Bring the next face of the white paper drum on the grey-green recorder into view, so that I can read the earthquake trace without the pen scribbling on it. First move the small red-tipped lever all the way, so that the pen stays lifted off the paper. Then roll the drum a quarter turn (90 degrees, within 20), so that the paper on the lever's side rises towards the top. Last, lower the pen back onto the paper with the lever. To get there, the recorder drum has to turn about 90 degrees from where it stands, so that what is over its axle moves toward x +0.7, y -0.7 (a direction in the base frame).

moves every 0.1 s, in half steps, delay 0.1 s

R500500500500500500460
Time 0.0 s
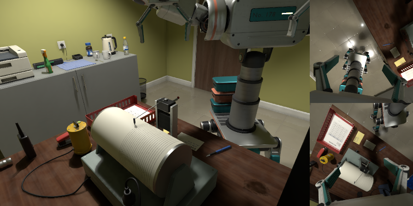C528 R509527420500600500600500499144e489482499 L640529421500600500400500501144e723474432

R502502499500494500460
R507506496502484499460
R514516491506460500460
R523526486511436501460
R529534480512414505460
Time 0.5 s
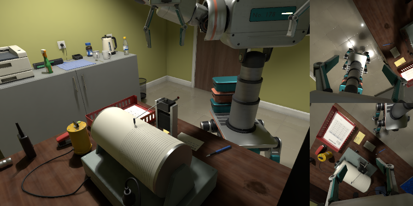C528 R511529419500600503599500517086e490480497 L640529421500600500400500501144e723474433

R533540479513404506460
R534540476513400506460e524476457
R533542479511400507460e522482457
R531542478509402510476e521486460
R529544478507402510500e519486467
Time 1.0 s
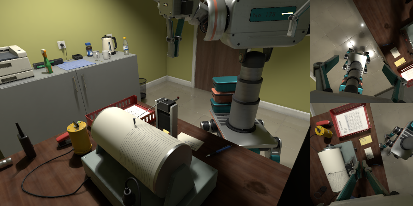C528 R518537414490599509565500576000e495475488 L640529421500600500400500501144e723474433

R528544476506402513500e516490472
R526544477504400513500e512494477
R524546476502400514500e507500483
R520548477500400515500e499506492
R517550476498400513500
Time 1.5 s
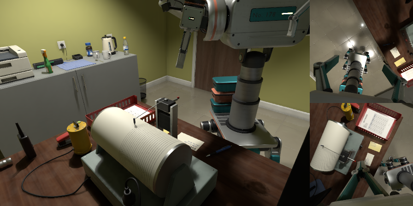C528 R523547409476597500501500600000e498474483 L640529421500600500400500501144e723474433

R514552477496400514500
R510550478495406512500
R505546482495414510500
R501536485494430508500
R499526490496450506500
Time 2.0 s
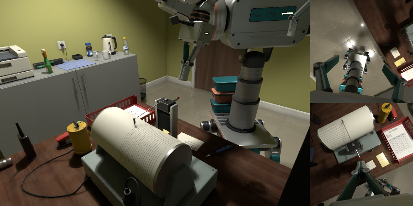C528 R525556405474595481440500580000e494478485 L640529421500600500400500501144e723474432

R498516494495470504500
R499508498498484501500
hold
hold
hold
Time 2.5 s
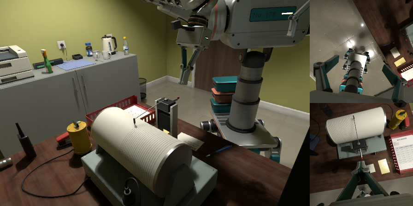C528 R525558404476594476430500571000e492480487 L640529421500600500400500501144e723474433

R499502498
R495512497e495512497
R491526497
R487540494
R485548492
R487546492
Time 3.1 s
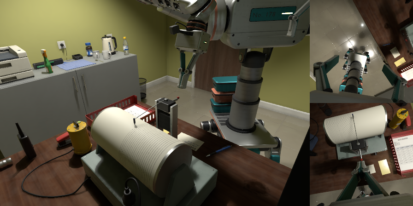C528 R523564403476594476430500571000e492483486 L640529421500600500400500501144e723474432

R489542491
R491536492
R491532492
R492526494
R494524494
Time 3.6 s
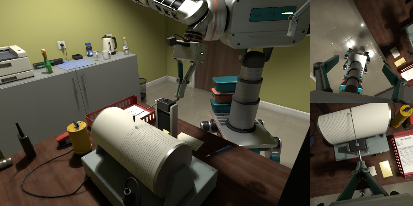C528 R521571402476594476430500571000e491486484 L640529421500600500400500501144e723474432

R494518496
R497512497
hold
hold
hold
R495492510
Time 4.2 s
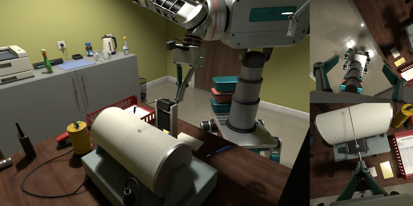C528 R521573401476594476430500571000e491486484 L640529421500600500400500501144e723474432

R484476522
R457458543
R430450558e458550599
R403468556e454580605
R386494539e460602586
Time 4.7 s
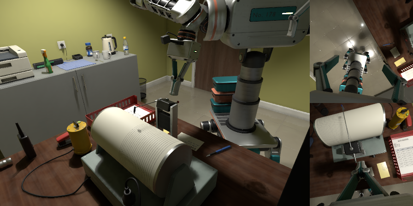C528 R513567408476594475430501571000e485493498 L640529421500600500400500501144e723474432

R380528507e475584552
R384550478e488552516
R395564454
R407570440
R423564437
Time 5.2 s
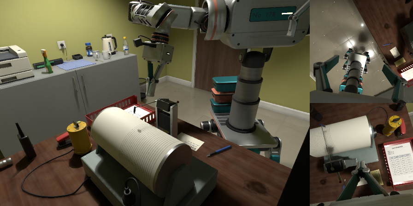C528 R490573406477594476430501571000e482502501 L640529421500600500400500501144e723474433

R439554442
R458538455
R471524469
R484512482
hold
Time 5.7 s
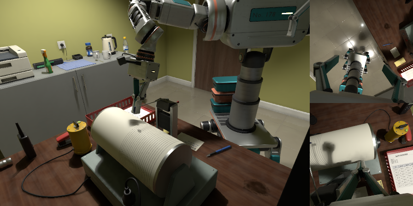C528 R480583397476594477430500571000e485498492 L640529421500600500400500501144e723474433

R499502496498500501500
hold
hold
hold
R493502490
R484502484
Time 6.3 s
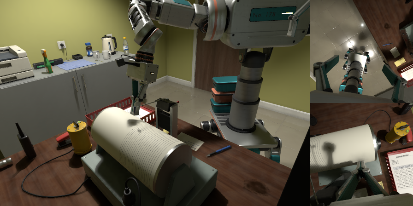C528 R480583397476594476430500571000e485498492 L640529421500600500400500501144e723474432

R478494478
R472486471
R466482467
R463482464
R461486462
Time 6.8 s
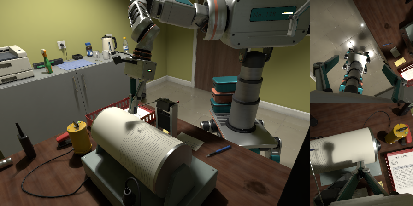C528 R477579394477594477430500571000e486496490 L641528422500600500400500501144e723474432

R460492460
R459496458
R459500458
R460502460
R461502462
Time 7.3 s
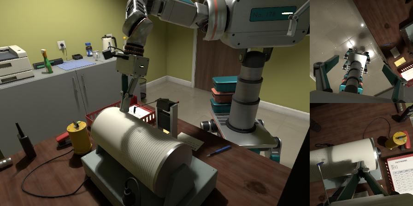C528 R472575388476594476430500571000e488493485 L641529422500600500400500501144e723474432

R461504462
R461510462
R461516464
R464520465
R470524472
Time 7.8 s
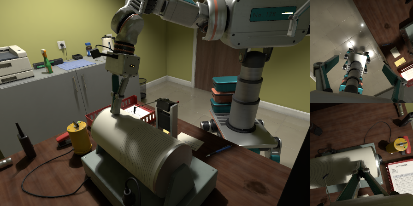C528 R465572381477594476430500571000e492492477 L641529421500600500400500501144e723474432

R477526480
R486524490
hold
hold
hold
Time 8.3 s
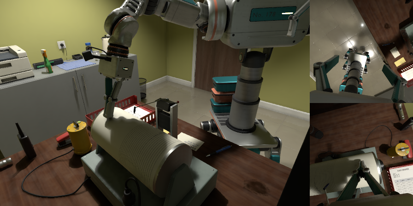C528 R461573378475594475430500571000e493493475 L640529421500600500400500501144e723474432

hold
R501502504502500499530
R507482508
R528458527e490482533
R551436549e480476563
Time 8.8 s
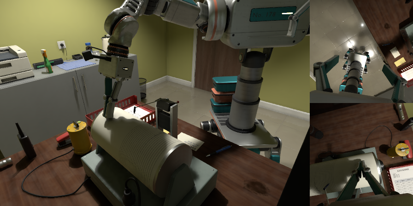C528 R462572378475594476430500571027e492492476 L640529421500600500400500501144e723474433

R578432567
R596442576
R607462579
R613472577
R618478573e487502552
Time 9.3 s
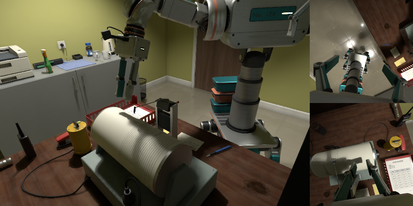C528 R478560392475593475430500571036e487489493 L640529421500600500400500501144e723474432

R623482568e493502536
R628490558
R630500546
R632512531
R629528515
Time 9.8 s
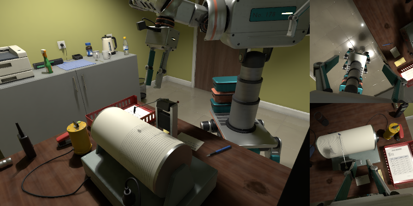C528 R500558403475593475430500571036e486489498 L640529421500600500400500501144e723474432

R607554493
R577578477
R540588473
R513582475501500496500
R498562482
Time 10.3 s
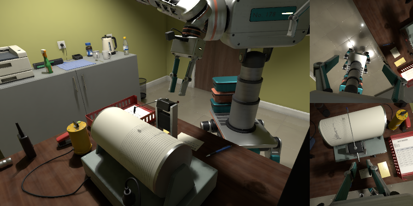C528 R520570402474594476430499571036e492484484 L640529421500600500400500501144e723474433

R494542487
R496522493
hold
hold
hold
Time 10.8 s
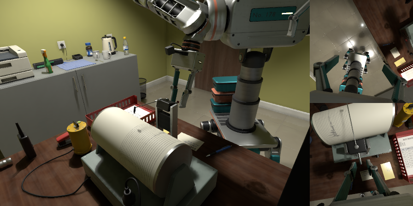C528 R519577400476594476430500571036e492486482 L640529421500600500400500501144e723474433

R500500500500500500472
hold
hold
hold
hold
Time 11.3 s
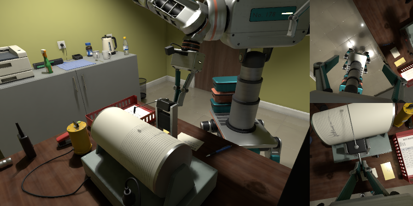C528 R519577400476594476430500571008e492486482 L640529421500600500400500501144e723474433

hold
R500500500500500500497
R500498500
R501494502
R501488502
R503482501
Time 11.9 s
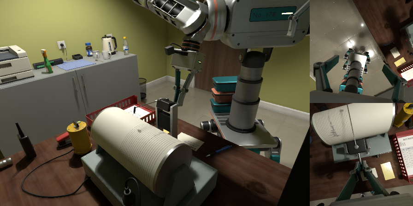C528 R519576400476594476430500571008e492486483 L640529421500600500400500501144e723474432

R503478501
R501478502e498498507
R500480500
R500484500
R500488500
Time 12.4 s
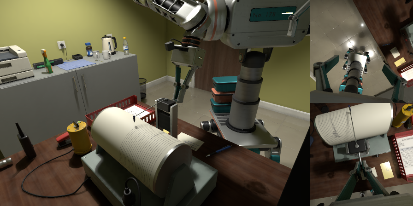C528 R520573401476594476430500571008e492485484 L640529421500600500400500501144e723474432

R500490500
hold
hold
hold
hold
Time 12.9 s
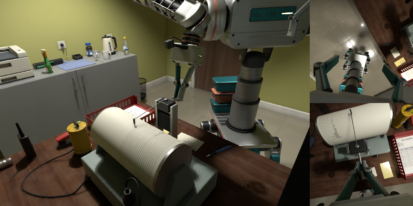C528 R520572401477594476430500571008e492485484 L640529421500600500400500501144e723474432

R500496500499500503540
R500494500499500503540
R501492502499500503540
R504488505500500500540
R509468510500500500540
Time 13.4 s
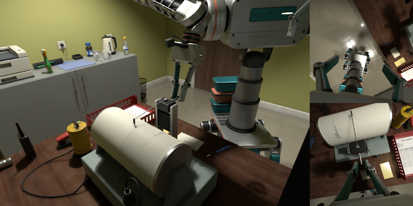C528 R520571401476594476430500571048e492484484 L640529421500600500400500501144e723474432

R516442516500500500540
R524412522500500500540
R528392529500500500540
R530388528500500500540
R528394527502500499540e515458527
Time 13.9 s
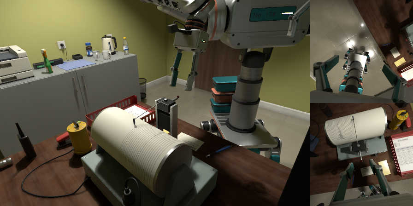C528 R524556404476594475430501571082e493478490 L640529421500600500400500501144e723474432

R524414522502500499540e514466519
R518434517502500499540e511474513
R509460510e508484506
hold
hold
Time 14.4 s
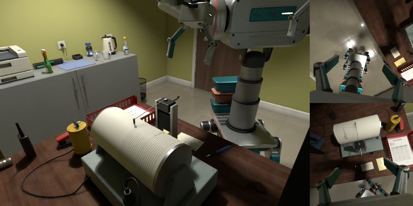C528 R527541408476594476430501571144e495473493 L640529421500600500400500501144e723474432

hold
hold
hold
hold
hold
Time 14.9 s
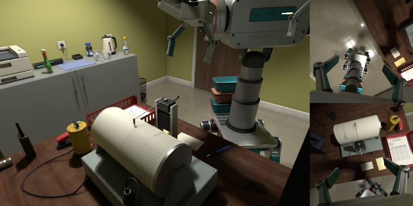C528 R527541408476594476430500571144e495473493 L640529421500600500400500501144e723474432

hold
hold
hold
hold
hold
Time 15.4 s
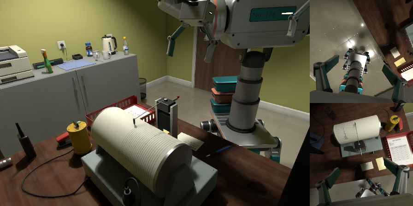C528 R527541408476594476430500571144e495473493 L640529421500600500400500501144e723474432

done
